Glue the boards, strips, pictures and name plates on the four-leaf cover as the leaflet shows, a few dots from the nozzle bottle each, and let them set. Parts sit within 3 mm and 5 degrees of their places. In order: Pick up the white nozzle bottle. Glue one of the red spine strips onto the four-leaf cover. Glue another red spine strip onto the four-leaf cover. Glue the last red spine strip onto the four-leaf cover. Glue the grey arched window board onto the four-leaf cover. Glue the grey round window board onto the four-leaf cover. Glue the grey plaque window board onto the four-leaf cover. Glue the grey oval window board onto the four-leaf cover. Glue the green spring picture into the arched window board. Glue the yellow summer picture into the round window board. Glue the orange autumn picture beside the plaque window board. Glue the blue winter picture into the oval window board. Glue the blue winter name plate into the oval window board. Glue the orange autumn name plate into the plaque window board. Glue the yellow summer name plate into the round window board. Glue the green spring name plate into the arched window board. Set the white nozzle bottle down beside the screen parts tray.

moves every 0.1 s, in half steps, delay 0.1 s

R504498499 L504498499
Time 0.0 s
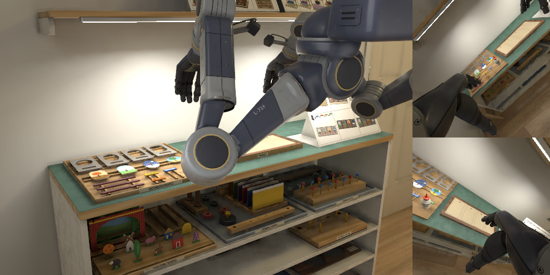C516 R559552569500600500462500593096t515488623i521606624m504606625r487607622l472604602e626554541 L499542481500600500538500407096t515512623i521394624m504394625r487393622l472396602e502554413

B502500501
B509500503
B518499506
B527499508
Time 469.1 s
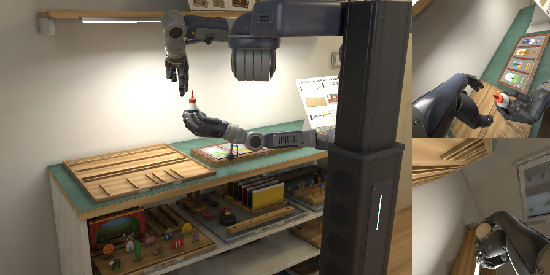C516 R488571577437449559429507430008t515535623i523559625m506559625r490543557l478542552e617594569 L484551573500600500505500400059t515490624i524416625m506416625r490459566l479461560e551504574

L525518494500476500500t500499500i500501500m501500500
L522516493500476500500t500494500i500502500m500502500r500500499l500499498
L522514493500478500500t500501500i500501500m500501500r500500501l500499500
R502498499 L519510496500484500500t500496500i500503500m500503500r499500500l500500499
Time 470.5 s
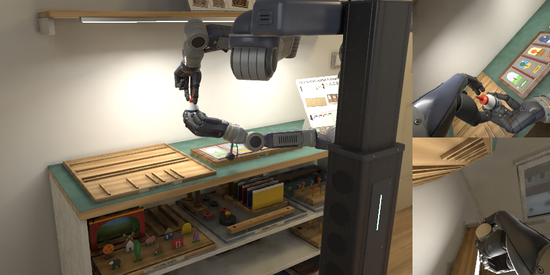C516 R488571577437449559429507430008t515535623i523559625m506558625r490543557l478542552e616594569 L491557572500600500528500404044t515483624i524424625m506424625r490459566l479461560e565511570

Lt500496500m500505500
L502500499t500496500i500503500m500503500
Li500502500r500500499l500500499
Li500501500r499500500l500501500
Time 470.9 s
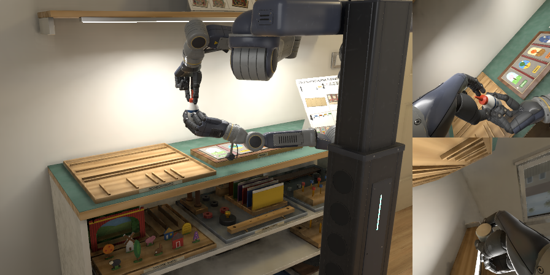C516 R488571577437449559429507430008t515535623i523559625m506558625r490543557l478542552e617594569 L491557572500600500528500404034t516478624i524429625m506429625r490459566l479461559e566512570

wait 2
Lt499495500i500505500m500505500
Lr501500500l500499500
Li500505500m500505500
Lt500495500i500505500m500505500
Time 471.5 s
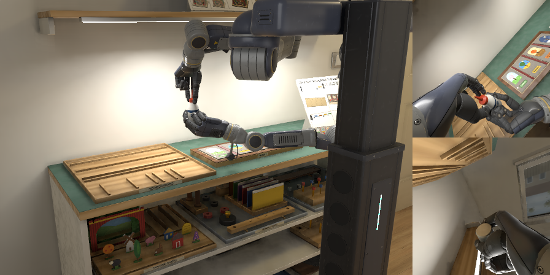C516 R488571577437449559429507430008t515535623i523559625m506558625r490543557l478542552e617594569 L491557572500600500528500404025t515473624i524433625m506433625r490460566l478461560e566512570

Li500505500m500505500
Lt500496500i500503500m500502500
Lt500500499
Lt500495499i499503499m500502499r500500499l501500499
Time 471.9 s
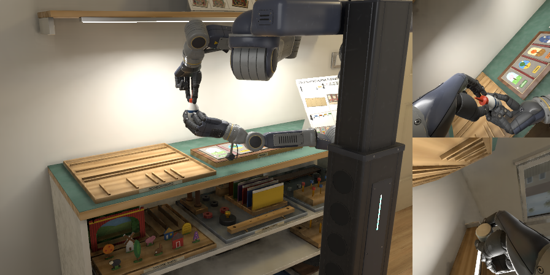C516 R488571577437449559429507430008t515535623i523559625m506558625r490543557l478542552e617594569 L491557572500600500528500404019t515471624i524437626m506436626r491460566l479461560e566512570

Lt501491498i499505499m500505498r500500497l501500497
Lt501490498m500506498
Lt501490497i499506498r500500497
Li499507498m500506498r499500497l500500498
Ll500500498
Li499506498r500500497l500500498
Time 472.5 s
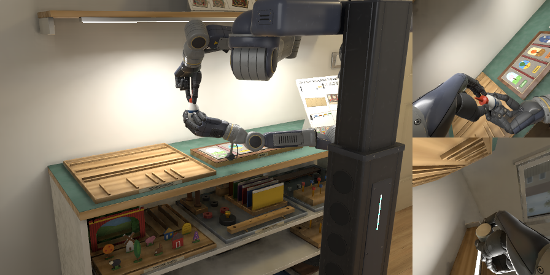C516 R488571577437449559429507430007t515536623i523559625m506558625r490543557l478542552e617594569 L491557572500600500528500404017t515470624i524438626m506437625r490460561l479460556e566512570

Lr500499497l501499498
hold
Lr500499497l500499498
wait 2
Rt500502500m500499500 Lr500499498l500499498
R502498496t500501500i500499500m500499500
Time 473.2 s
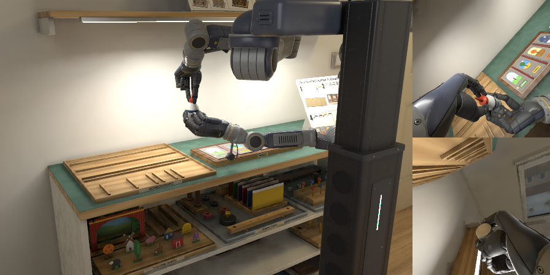C516 R488571577437449559429507430007t515536623i523559625m506558625r490543557l478542552e617594569 L491557572500600500528500404017t515470624i524438625m506437625r490459557l479459553e566512570

R504498495t500499500i500502500m500502500
R505498494t500497500i500503500m500503500
R505498494t500496500i500505500m500504500
R505498494t500491500i500509500m500510500r500500502l500500501
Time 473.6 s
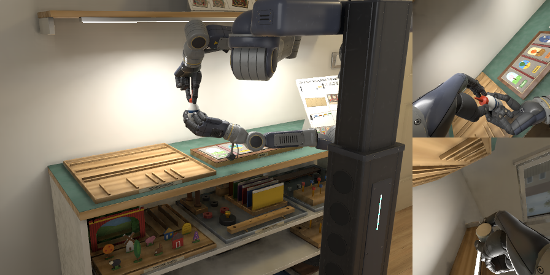C516 R488571576437449559429507430014t515532623i524561625m506561625r490542557l478542552e617594569 L491557572500600500528500404017t515470624i524438625m506437625r490458556l478458551e566512570

R507500492t500481500i500517500m500519499l501498503
R507500492t500475501i500522501m500522500r500498506l501497504
R505498494t500472501i500527501m500524501r500499504l501498505
R502498496503500500500t501481501i500521500m500521501r500500504l500500503
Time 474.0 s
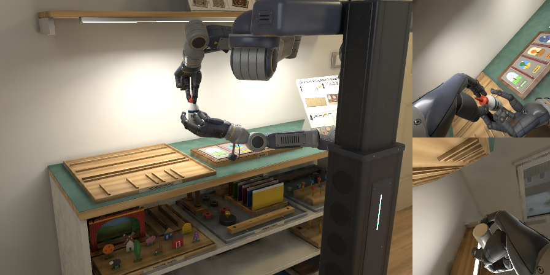C516 R489571575437449559429507430062t515508625i524585626m506585625r490541562l479539556e618594568 L491557572500600500528500404017t515470624i524438625m506437625r490458556l478458551e566512570

Rt500487500i500513499m500514500r500500502l500500503
R500500500500500500500r500500502
R503498498
R510498487r500500502l500500501
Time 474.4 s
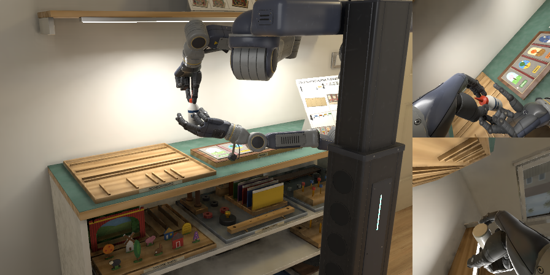C516 R489571575437449559429508430088t514495625i524598625m506599625r490541564l479539559e618594568 L491557572500600500528500404017t515470624i524438625m506437625r490458556l478458551e566512570

R521500475
R533500461r500499501
R544498452
R554498455500502500500
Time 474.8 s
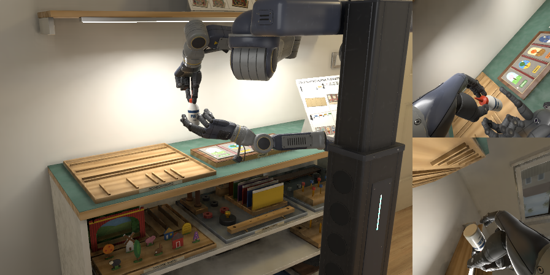C516 R496571567437449559429508430088t514495625i524598625m506599625r490540566l478539559e625595561 L491557572500600500528500404017t515470624i524438625m506437625r490458556l478458551e566512570

R561500465
R566500488501506502500
R568500512501508502500
R571500525500508500500
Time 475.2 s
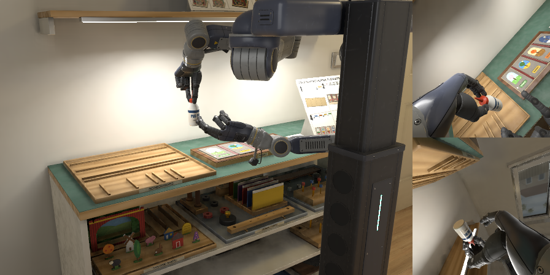C516 R508571564439449561426508433088t514495625i524598625m506599625r490540566l478539559e635593550 L491557572500600500528500404017t515470624i524438625m506437625r490458556l478458551e566512570

R569500529500508500500 L502500499
R566498528501508502500 L502510499
R566498528501510502500 L502520499e504506499
R565500531498510501500 L500534497500500503500
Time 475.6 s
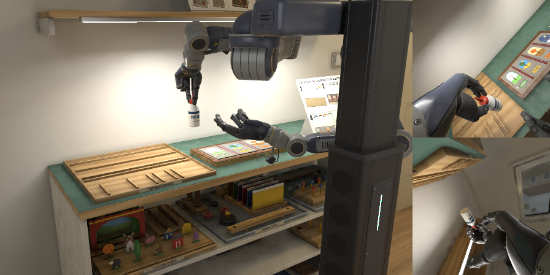C516 R525571571443449564422508438088t514495625i524598625m506599625r490540566l478539559e651587540 L491559572500600500528500404017t515470624i524438625m506437625r490458556l478458551e566513570

R565498537498508501500 L500542497
R563498541501508502500 L500548497
R559500543501510502500 L499552498e504524499
R557500543498510501500e534476489 L500554497500500503500
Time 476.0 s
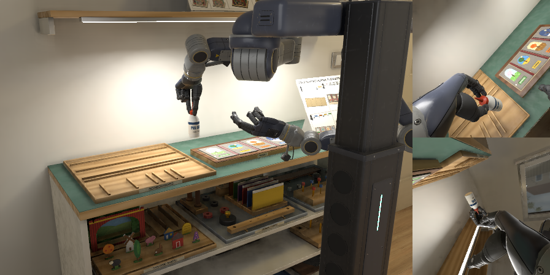C516 R539571580447449568419508442088t514495625i524598625m506599625r490540566l478539559e661582537 L491570572499600500528500404017t515470624i524438625m506437625r490458556l478458551e566518570

R558498542498510501500 L500550497
R558498542500510500500 L500550497
R557502540500508500500 L500554497500500503500
R552498536500508503500 L500552497
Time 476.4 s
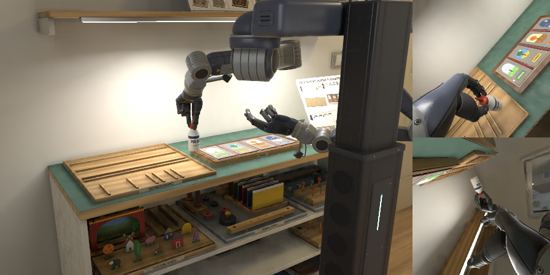C516 R552571590451449571415507447088t514495625i524598625m506599625r490540566l478539559e668575535 L491582572497600499528500404017t515470624i524438625m506437625r490458556l478458551e567524570

R547500533501508502500 L500550497
R536500525500506500500 L500546497500500503500
R523498518500504500500 L500540497
R510498507 L500530497
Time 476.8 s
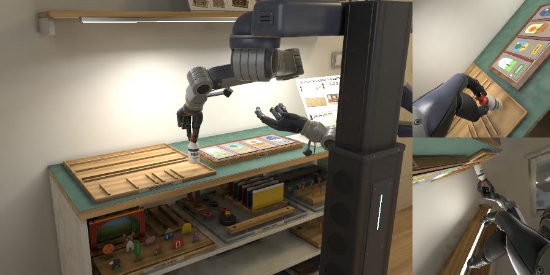C516 R560571596454449573413507451088t514495625i524598625m506599625r490540566l478539559e671571533 L491593572496600499528500404017t515470624i524438625m506437625r490458556l478458551e568531568

L499522498
R500500497 Le498500501
L500502497
hold
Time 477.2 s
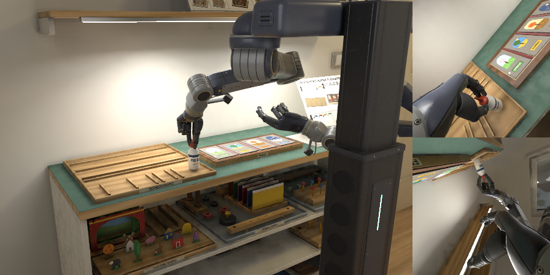C516 R561571597455449573413507451088t514495625i524598625m506599625r490540566l478539559e671571533 L491596572496600499528500404017t515470624i524438625m506437625r490458556l478458551e567532568

hold
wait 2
L498498497
R498500497 Li500505499r499499500
hold
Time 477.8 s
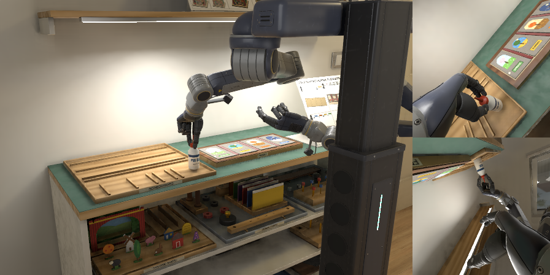C516 R561571597455449573413507451088t514495625i524598625m506599625r490540566l478539559e671571533 L491596572496600499528500404017t515470624i524438625m506437625r490458556l478458551e567532568

hold
hold
L500500497
L500504497
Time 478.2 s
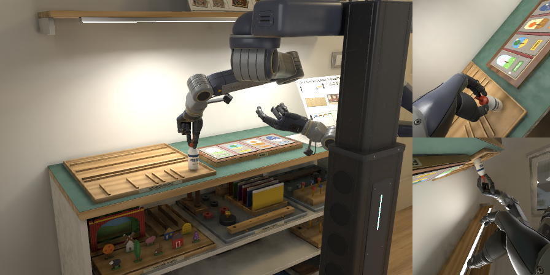C516 R560571597455449573413507451088t514495625i524598625m506599625r490540566l478539559e671571533 L491596572496600499528500404017t515470624i525438626m507437625r490457556l478458551e567532569

L503506498
L503506498
L502506496
L500504497
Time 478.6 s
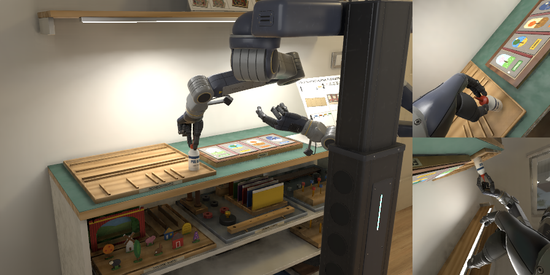C516 R560571597455449573413507451088t514495625i524598625m506599625r490540566l478539559e671571533 L491597572495600499528500404017t515470624i525438626m507437625r490457556l478458551e568533568

L500504497
hold
L500502497
hold
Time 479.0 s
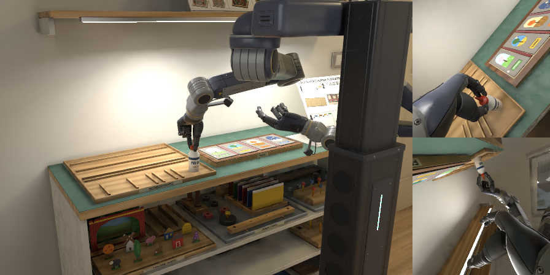C516 R560571597455449573413507451088t514495625i524598625m506599625r490540566l478539559e671571533 L491598572495600499528500404017t515470624i525438626m507437625r490457556l478458551e568534568

L500502497
L500500497
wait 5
Lt501495499i499502499m500503499
L500500500t500499500i500501500m500501500
Lt500502500i500498500m500498500
Lt500503500i500497500m500497500
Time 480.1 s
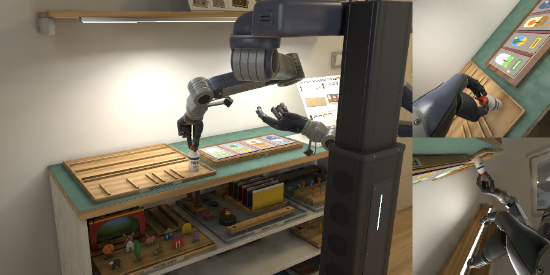C516 R560571597455449573413507451088t514495625i524598625m506599625r490540566l478539559e671571533 L491598572495600499528500404018t515471624i525438626m507437626r490457556l478458551e568534568

L500500497t500504500i500496500m500496500
Lt500508500i500491500m500492500r500501502l500501501
Lt500515500i500484500m500485500r501503503l501503503
Lt500522500i499478500m500480500r500502506l500501504
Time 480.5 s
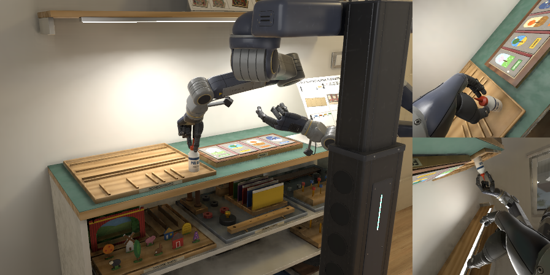C516 R560571597455449573413507451088t514495625i524598625m506599625r490540566l478539559e671571533 L491598572496600499528500404031t515477624i525431626m507431625r490458557l478459551e568534568

Lt500524500i499476500m500477500r500501504l500501503
Lt500516500m500483500r500500503l500499504
Lr500499504l501501504
Ll501501504
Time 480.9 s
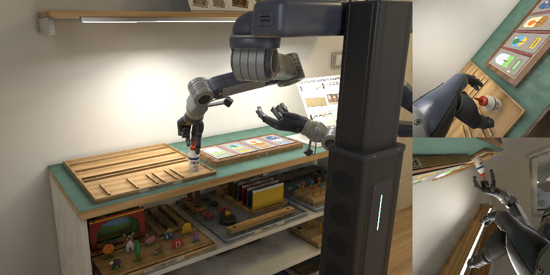C516 R560571597455449573413507451088t514495625i524598625m506599625r490540566l478539559e671571533 L491598572496600499528500404081t515501625i524405626m507406626r490460562l478460556e568534568

Lr500500502
Lr500500502
Lr500501501
hold
L500492497
L500478497
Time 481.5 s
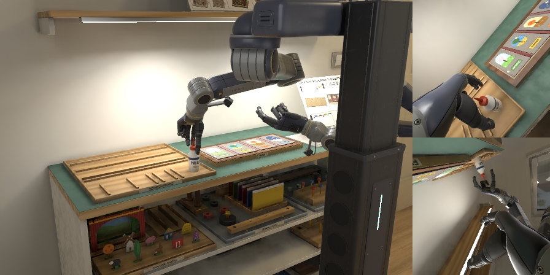C516 R560571597455449573413507451088t514495625i524598625m506599625r490540566l478539559e671571533 L491598572496600499528500404083t515502624i524404626m507404626r490460566l479461559e568534568

L500460497
L500444497
L496436495e496464508
L487436492500498500500
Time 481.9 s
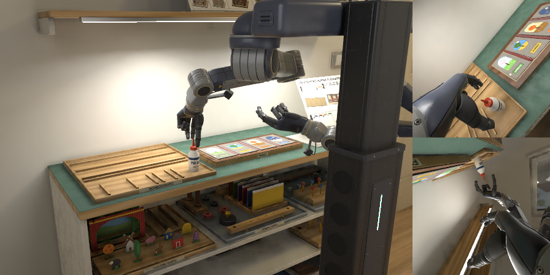C516 R560571597455449573413507451088t514495625i524598625m506599625r490540566l478539559e671572533 L491588572495600499528500404083t515502624i524404626m507404626r490460566l479461559e568528569

L471446484503496500500
L452466476506496501500e433486530
L439482471507494500500
L433488470508494501500
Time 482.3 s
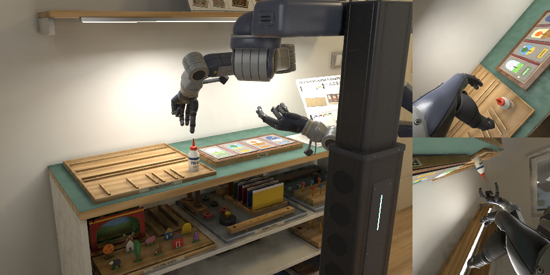C516 R561571597455449573413507451088t514495625i524598625m506599625r490540566l478539559e671571533 L483578568495600501531503405083t515502624i524404626m507404626r490460566l479461559e555525575

L433490467508494501500e405500523
L436488468508494501500
L437486469507494502500
L436488470507494502500e413496500
